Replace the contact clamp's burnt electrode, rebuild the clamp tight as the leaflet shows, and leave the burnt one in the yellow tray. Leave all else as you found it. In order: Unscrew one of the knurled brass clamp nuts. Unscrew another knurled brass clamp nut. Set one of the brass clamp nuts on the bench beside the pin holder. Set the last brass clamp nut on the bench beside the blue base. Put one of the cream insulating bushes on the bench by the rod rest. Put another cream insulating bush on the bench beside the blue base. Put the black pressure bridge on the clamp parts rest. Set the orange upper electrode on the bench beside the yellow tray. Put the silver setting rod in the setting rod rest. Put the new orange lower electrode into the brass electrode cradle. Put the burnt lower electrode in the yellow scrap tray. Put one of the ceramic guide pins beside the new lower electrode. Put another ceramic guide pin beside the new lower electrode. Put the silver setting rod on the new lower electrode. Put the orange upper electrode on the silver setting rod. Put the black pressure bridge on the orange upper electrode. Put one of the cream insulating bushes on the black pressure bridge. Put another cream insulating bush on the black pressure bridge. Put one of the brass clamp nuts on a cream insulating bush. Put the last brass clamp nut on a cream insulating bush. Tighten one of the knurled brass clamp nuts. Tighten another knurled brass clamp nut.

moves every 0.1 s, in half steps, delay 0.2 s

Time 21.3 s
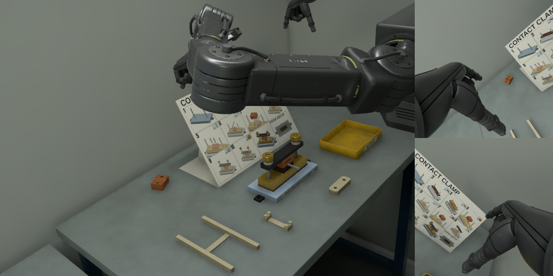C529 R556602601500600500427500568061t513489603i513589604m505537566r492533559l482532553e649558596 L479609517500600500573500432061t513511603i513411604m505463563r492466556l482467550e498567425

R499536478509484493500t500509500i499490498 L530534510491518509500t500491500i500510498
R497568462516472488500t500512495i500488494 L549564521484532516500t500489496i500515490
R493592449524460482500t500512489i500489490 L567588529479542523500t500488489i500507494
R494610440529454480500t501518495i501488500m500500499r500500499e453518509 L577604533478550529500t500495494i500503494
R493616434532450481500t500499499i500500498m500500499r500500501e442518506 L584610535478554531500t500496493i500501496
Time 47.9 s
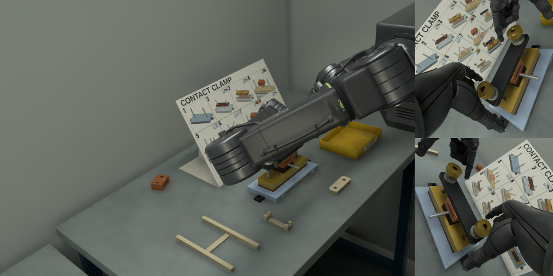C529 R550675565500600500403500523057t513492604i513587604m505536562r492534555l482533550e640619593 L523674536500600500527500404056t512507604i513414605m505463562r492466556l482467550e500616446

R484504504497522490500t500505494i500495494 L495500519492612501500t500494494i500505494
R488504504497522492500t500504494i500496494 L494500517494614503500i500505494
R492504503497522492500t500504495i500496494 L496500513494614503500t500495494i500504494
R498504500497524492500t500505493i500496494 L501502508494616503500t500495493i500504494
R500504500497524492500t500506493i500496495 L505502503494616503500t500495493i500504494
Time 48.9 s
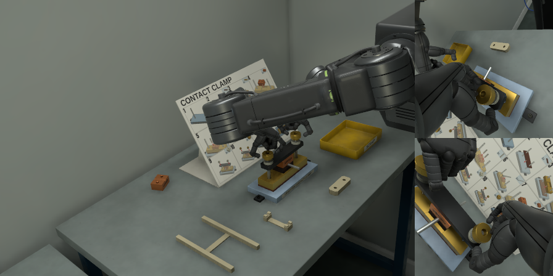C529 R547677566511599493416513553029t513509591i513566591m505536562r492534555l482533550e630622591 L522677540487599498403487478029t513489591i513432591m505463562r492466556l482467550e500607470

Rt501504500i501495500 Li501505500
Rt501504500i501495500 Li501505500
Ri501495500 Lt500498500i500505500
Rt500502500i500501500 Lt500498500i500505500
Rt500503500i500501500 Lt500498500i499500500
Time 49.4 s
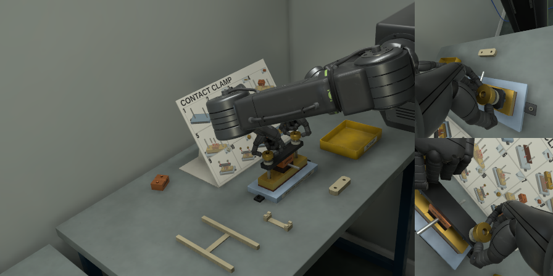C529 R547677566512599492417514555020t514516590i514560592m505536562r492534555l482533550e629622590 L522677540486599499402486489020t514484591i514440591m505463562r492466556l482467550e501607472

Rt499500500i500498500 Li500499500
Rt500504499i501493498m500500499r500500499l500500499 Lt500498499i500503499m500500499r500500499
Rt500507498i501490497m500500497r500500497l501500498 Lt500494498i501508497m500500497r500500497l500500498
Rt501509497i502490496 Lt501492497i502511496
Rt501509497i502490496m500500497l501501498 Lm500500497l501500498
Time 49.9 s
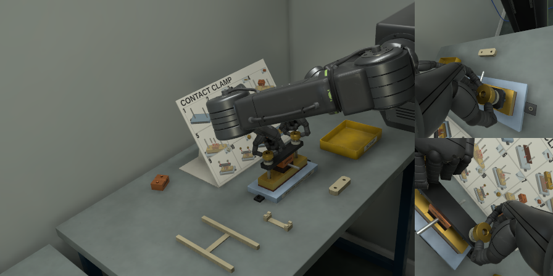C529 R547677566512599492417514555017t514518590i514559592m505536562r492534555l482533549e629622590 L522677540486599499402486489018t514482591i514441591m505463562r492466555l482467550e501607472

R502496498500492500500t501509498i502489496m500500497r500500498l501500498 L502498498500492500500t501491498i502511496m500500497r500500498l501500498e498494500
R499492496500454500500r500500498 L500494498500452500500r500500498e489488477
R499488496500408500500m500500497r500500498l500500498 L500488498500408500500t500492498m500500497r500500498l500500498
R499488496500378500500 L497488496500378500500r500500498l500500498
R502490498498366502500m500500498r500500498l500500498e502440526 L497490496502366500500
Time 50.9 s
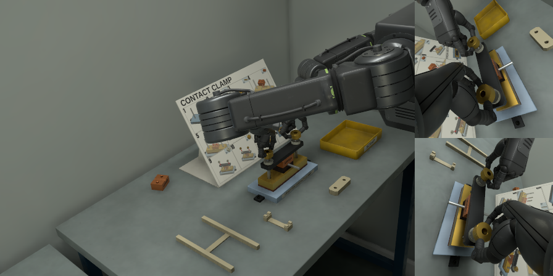C529 R547676566513599509417516446015t514520590i514559592m505537554r492534549l482534544e627610596 L522676540495599485471484406016t514480590i514441592m505463554r492466549l482466544e496603457

R501494496496366501500r499501499l500501499 L501496496504368501500e519550520
R501494496496406501500 L502496498505406503500
R501496496498452500500 L502496498503450504500r500499499
R502496498500484500500
hold
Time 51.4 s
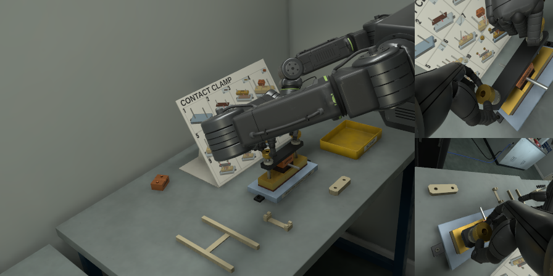C529 R546676566501599513491513401016t514520591i514559592m505537553r491535547l482535543e616610592 L522676540508599489556486418016t514480590i514441592m505462553r492465548l482466543e499612459

hold
L502498500500500500500
R502488498e494486503 L502488500
R502470498e495468509 L502470498
R509460495500506500500e508462515 L493460495500504500500
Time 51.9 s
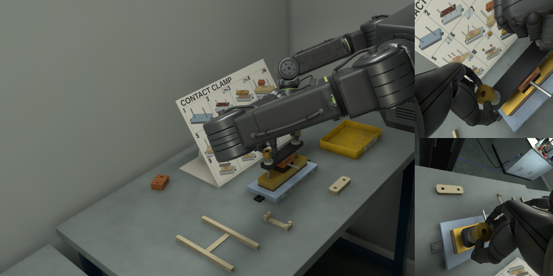C529 R546675566501599514494514401016t514520591i514559592m505537553r491535547l482535543e615610592 L522675540508599489559486421016t514480590i514441592m505462553r492465547l482465543e499612459

R523462489498516500500e525470519 L480464491500510500500
R543488478498530500500e551492519 L460488486502522502500
R565522471496546501500e579518517 L438522478504534501500
R578558463494556501500e592534511 L423556472504540501500
R581582460494558501500e591542503 L419582471504542501500
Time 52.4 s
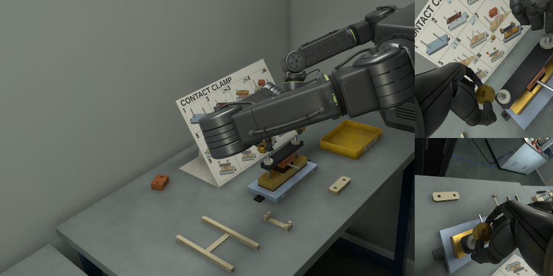C529 R552671563502599513479513403016t514520591i514558592m505537553r491535547l482535542e623606596 L516671538506599489550487414016t514480590i514441592m505462553r492465547l482465543e497608454

R576598463494554503500e578542495 L423600472505540503500
R566610468494548503500e561548487 L432612475507534503500
R553612474496538503500e542550482 L447612479504526501500
R538606483498524502500e519548479 L466606485504518501500
R521586491500514502500 L480586491
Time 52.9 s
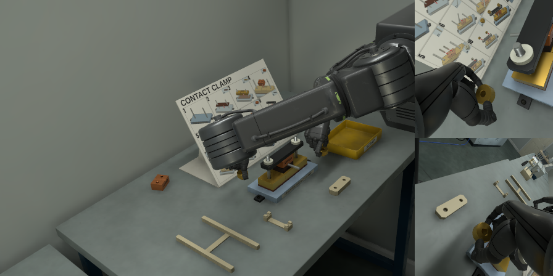C529 R568695555506600507441509419016t514520591i514558592m505537553r491535547l482535542e639615595 L499695532502600490523490403016t514480590i514441592m505462553r492465547l482465543e498611448

R511560494 L493562495
R505534495500502500500 L499536496
R502516498 L502516498
Lt501493498i502512494r500499499l500499500
hold
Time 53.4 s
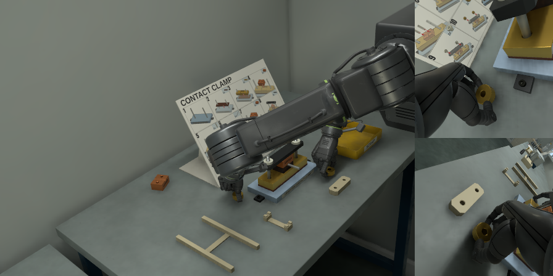C529 R570706554506600507438509422016t514520591i514558592m505537553r491535547l482535542e639621592 L497706532502600491520491403016t514480590i514441592m505462553r492465547l482465543e500617451

R502498498
hold
hold
hold
hold
hold
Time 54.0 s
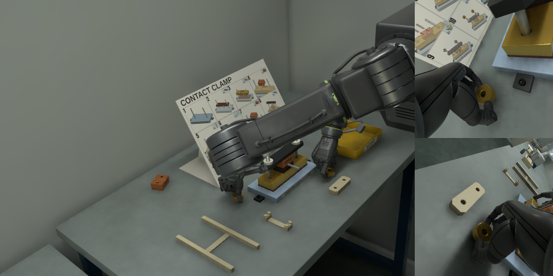C529 R570706554506600507438509422016t514520591i514558592m505537553r491535547l482535542e639621592 L497706532502600491521491403016t515480590i514442592m505462553r492464547l482465543e500617451

Lt499493498
L502496500
hold
hold
hold
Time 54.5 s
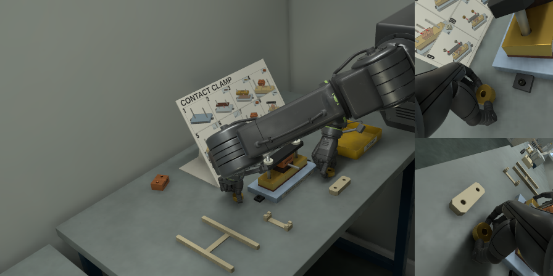C529 R570706554506600507438509422016t514520591i514558592m505537553r491535547l482535542e639621592 L497706532502600491521491403016t514481590i514442592m505462553r492464547l482465543e500617451

Rt500506499i501491496r500501500 Lt500495499i502509496
Rt500502500i500497499 Lt500498500i501503499
Rt500499500i500501500r500499500 Lt500501500i500499500
Rt500499500r500499500 Lt500501500
Rt500498500i500502500 L502500498t500502500i499498500
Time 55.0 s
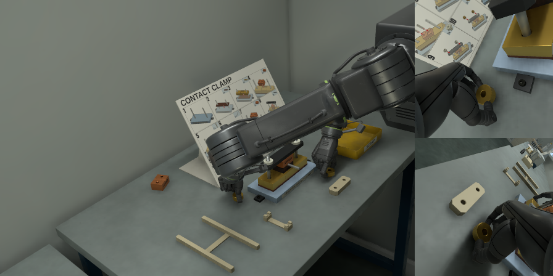C529 R570706554506600507438509422017t514519591i514559592m505537553r491536547l482535542e639621592 L497705532502600492521491403017t514481591i515441592m505462553r492464547l482465543e500617451

R502496500t500497500i500502500 L502496498t500503500i500498500
R502478500t499494500i499506499m500500501r500500501l500500501 L502478498t499506500i499494499m500500502r500501501l500501501
R500452500500502500500m500499505l500499503 L504454499t499504499m500501505l500500502
R492424503500510502500t499498499m500499506r500499505l500498505 L510428501500502500500i499497499m500502506r500502505l500501503
R481404507498520502500i500501500m500499506r500499504l500499503 L521410505502504500500m500501506r500501503l501502505
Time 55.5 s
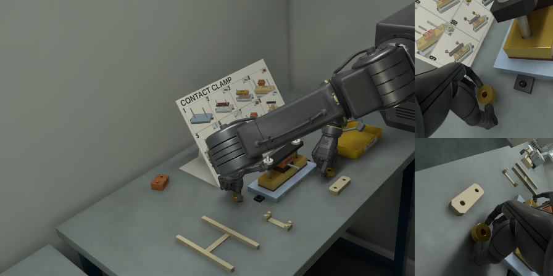C529 R570702554506600507438509422025t513513591i513565592m505537555r491535548l482535543e640620593 L497702532501600492521492403025t513487591i513435591m505463554r492465548l482465544e499615450

R464392517496542503500t500501500m500500504 L540398511504508501500m500500505r500501506e482452484
R443388528495562505500m500500503r500500502l501499502 L563396517506512501500l500500502
R425396539495582507500l501499503 L584402524506518501500t501500500r500500504l500500501
R413408545495594509500r500500502 L595414529508520499500m500500501l500500501
R417438540495592511500r500500502 L593438527508520499500
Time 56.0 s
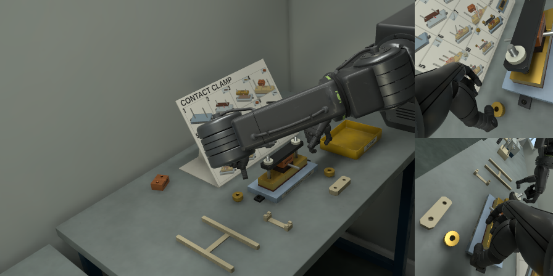C529 R560680559505600503415506447025t513513591i513566592m505536562r492534553l482533548e643613596 L507682535500600495514495401026t513487590i513434591m505463562r492466554l482466548e496606447

R430470534497578510500l500500501 L580466523508516499500l500500501
R452512521499552506500e474530486 L557502514506510499500
R475542512501528504500r500500501e482530484 L531530508504506499500
R492556503e488528486 L512546502
R500554498502504502500 L506546499
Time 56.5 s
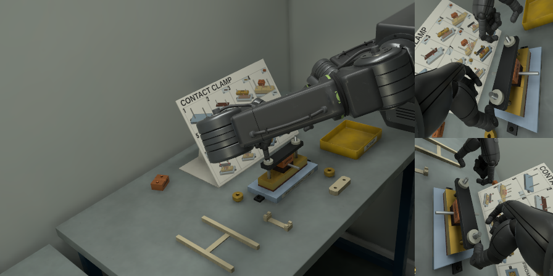C529 R547675566501600499400501495025t513513591i513566592m505536562r492534555l482532550e639617594 L522676540500600500504500400026t514487590i513434591m505464562r492466555l482467550e497608450

R502534498 L504530499
hold
Rm500500501 L504506497
Lm500500501
hold
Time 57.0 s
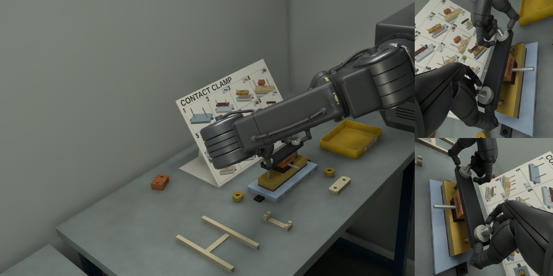C529 R546683566500600500400500497025t513513591i513566592m505536562r492534555l482532550e638621592 L522682540500600500503500400026t514487590i513434591m505464562r492466555l482467550e498611451

hold
R501502496t501504500i501495500 Lt500496500i501505500
hold
Ri500495500
Ri500495500 Li500505500
Rt500502500i500495500 Lt500499500
R503500495i501495500 Lt500498500i500505500
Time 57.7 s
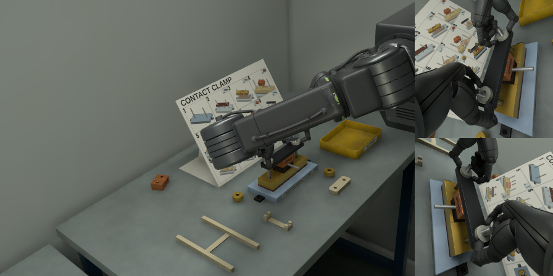C529 R546683566500600500400500497019t514517591i514561592m505536562r492534555l482532550e638621592 L522682540500600500503500400020t514483590i514439591m505463562r492466555l482467550e498611451

Rt500503500i500495500 Lt500496500i500505500
Rt500504500i500495500 Li500499500
Rt500501499i500499499 Lt501496500i500499500
Rt500504498i501495498m500500499r500500499l500501499 Lt500499500i500503499
Rt501508497i502491496m500500497r500500497l501500498 Lt500496499i501508498m500500498r500500498l501500499
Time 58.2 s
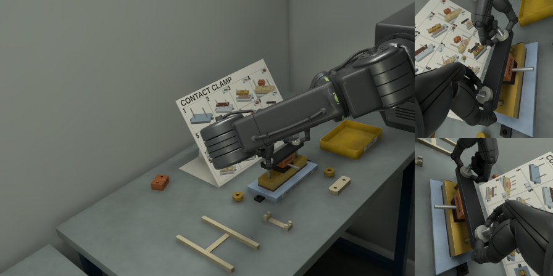C529 R546683566500600500400500497014t514520591i514556592m505536562r492534555l482532550e638621592 L522682540500600500503500400015t514480590i514443591m505463562r492466555l482467550e498611451

R502498498t501509497i502490496 L502496498t500492497i502512495m500500497l501500498
R503482495t501510497i502489496m500500497l501500498 L502480498t501491497i502510496r500500497
R503464495r500500498l501500498 L503462495t501490497i502511496m500500497l500500498
R503448495m500500497r500500498 L503448495t501492497i502510496m500500497r500500498l500500498
R502442498i502488494m500500497r500500498l500500498 L501444496t501495498i501507498r500500498
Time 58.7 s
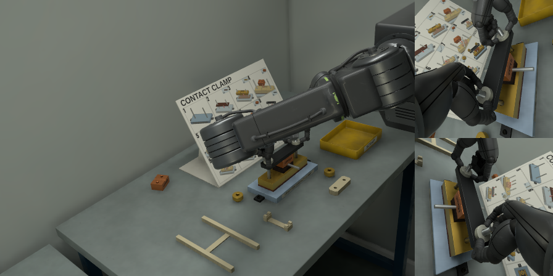C529 R546682566500600500400500497013t514521591i515556592m505537560r492534553l483533548e639620593 L522681540500600500503500400013t514479590i515444591m505463560r492466553l483467548e497610450

R502442500t501508497i501489495r500500498l500500498 L499448494t501497499i501506498m500500497r500500498l500500498
R505446503t501505498i501492496m500500497r500500498 L494456487r500500498e491466491
R507466521t501503499i501493497r500500498l500501498 L477478469m500500498r500500498l500499498e492470473
R512490543m500500498r500501498 L463504451t499497498m500500498r500499498e495478452
R515526565m500501498 L446534433e501492437
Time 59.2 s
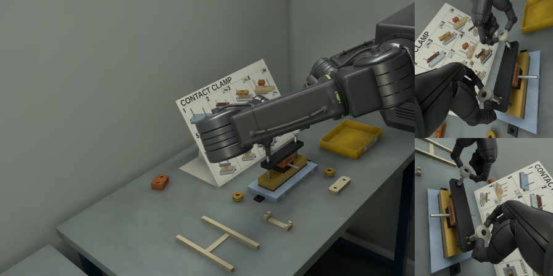C529 R547670566500600500400500497013t514521591i514556592m505537555r492533550l482533545e640615595 L521670539500600500503500400013t515479591i515444592m505463556r492466550l482467545e495604447

R519556576t499503498l500501499 L441558424e507504434
R521580580t499504498r500501499 L438574422
R523594576t499505498i501492497 L443586425498500500500t500496498i501507497m500499499r499499499l500499499
R519604566t500506498i501491496 L450596434t500495498i501508497
R518610554t500507497i501490495r499501499 L458604445t500494497i501509496
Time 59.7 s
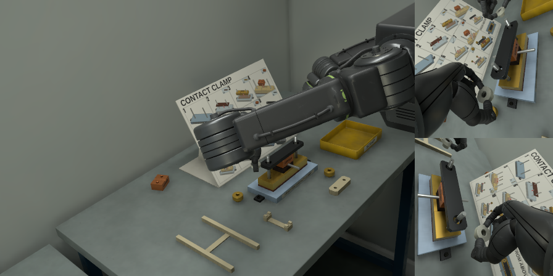C529 R550679581500600500400500497013t514521591i515556592m505538553r492535548l482535543e644615595 L509680524500600500503500400013t514479591i515444592m505463554r492465549l482466544e497604434

R511602537t501508497i502489495e476526487 L470598462t500493497i501510496r500499499
R507588521t500509496i502488494e472528486 L482586474t501492496i502511495
R505564509r500501500 L494564487t501491496i502512495
R505544503 L499542494
R504522499 L502522498m500500499
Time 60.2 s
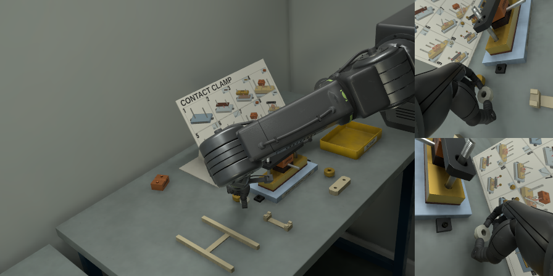C529 R553702590500600500400500497013t514521591i514556592m505538553r491536547l482535543e640621592 L501702515500600500503499400013t514479591i514444592m505462553r492464547l482465543e499611434

Rt500506498i502491496 Lt500494497i502508496
Rt499503499i501494498 Lt499497499i501506498
Ri501493497
Lm500500501
hold
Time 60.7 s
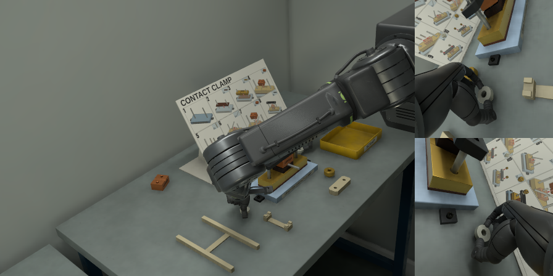C529 R553705591500600500400500497014t514521591i514556592m505538553r491536547l482535543e640622591 L501705515500600499503499400013t514479591i515444592m505462552r492464547l482465543e500613435

Rt500502499i501497499 Lt500498499i501503499
Rt500501500i500500501 Lt501500500i501500500m500500499
Rt500499500i500501500 Lt500501500i500499500m500500499
Rt500498500i500502500 Lt500502500i500499500
R500490498t500497500i500502499 L502490500t499503500i499498500
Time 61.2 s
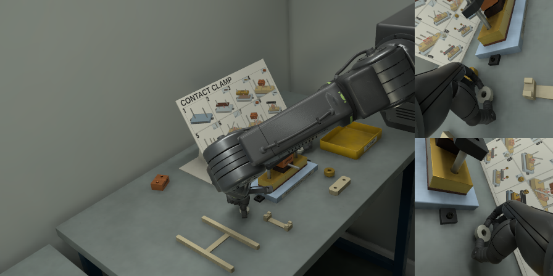C529 R553705591500600500400500497014t514521591i514557593m505538553r491536547l482535543e640622591 L501705515500600499503500400014t514479591i515443592m505462553r492464547l482465543e500613435

R500470498t500497500i500503500 L502474500t499503500i499497500
R504444497500502500500t499492500i499508500m500499503r500498502l500500502 L502460498t499508500i499491499m500501504r500502502l500502502
R511422494500504500500t498488503i498513502m500500505r500499503l500499503 L504452497i499492499m500502506r500501502l500501502
R524408484500510500500i499512503m500500505r500498506l500499505 L504460497m500502506r500502505l500502505
R541400474500518502500t499493503i499508503m500500505r500500504 L504474497m500500505r500500504l500500503
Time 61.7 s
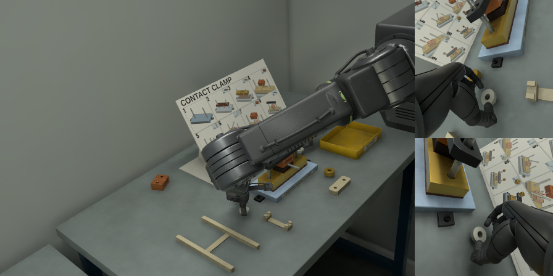C529 R553699590500600500400500498023t514514591i514563592m505537554r491535548l482535544e643619593 L501701515500600499503499400023t513486591i514437592m505463554r492465548l482466544e499610433

R557402464500526502500m500499504r500500502 Lm500499504r500501503l500500502
R571408458498532502500m500499504r500500502l500500501 L502496500m500499503r500500502l500500501
R580418450498536502500l500500501 Lm500500502r500500502l500500501
R585426446501540504500 Lr500500502
R583438448500538502500r500500502 Lr500500502l501500501
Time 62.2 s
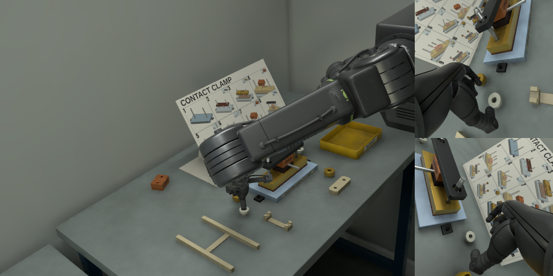C529 R563679584499600501401499515037t512505595i513573596m505536562r492534553l481534548e660613593 L501696515500600500503500400028t513489591i513433592m505463561r492466553l481466548e498608432

R572450453500534502500l501500501
R552466466500526502500
R529482480 Ll500500501
Rl500499501
hold
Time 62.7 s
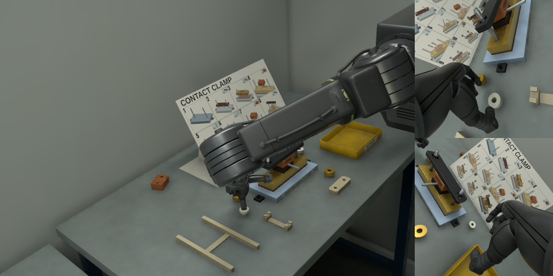C529 R578667575496600502408496539037t512505595i513573596m505536562r492534555l482534550e671609591 L502696515500600500503500400028t513489591i513433592m505464562r492466555l482467549e498608432

Ll500501501
hold
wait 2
R502500498
hold
R504502497
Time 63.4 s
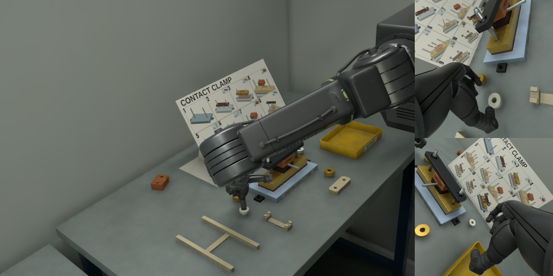C529 R579667574497600502408496540037t512505595i513573596m505536562r492534556l482533550e672609591 L501697515500600499503499400028t513489591i513433592m505464562r492466555l482468550e498608432

hold
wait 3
Li500499501m500500501
Lt501503506i500494508m499499510
Lt501510512i502486513m499488529
Lt500518512i504482511m499463540
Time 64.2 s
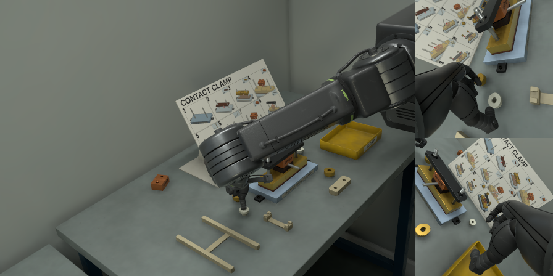C529 R579667574497600502408496540037t512505595i513573596m505536562r492534556l482533550e672609591 L501697515500600499503499400030t513489592i513431594m505464564r492466555l482468550e498608432

Lt501518506i506486504m501451532
Lt499511501i503495501m501459515
Lt499505499i503497500m501476502
hold
hold
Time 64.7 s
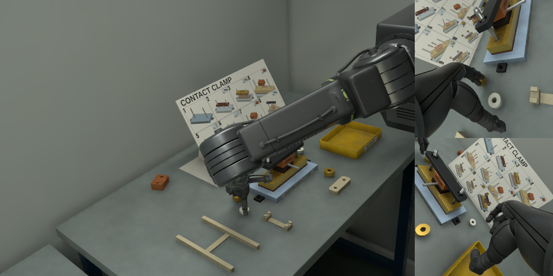C529 R579667574497600502408496540037t512505595i513573596m505536562r492534556l482533550e672609591 L501697515500600499503499400081t513509603i518412604m505414606r492466555l482468550e498608432

Lt500501500m500499500
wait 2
Rt501498503i501503504m500500506
Rt501493507i503509508m499509525
Rt501488509i505512509m499532540
Rt501487506i505511505m500551535
Rt500492502i505504502
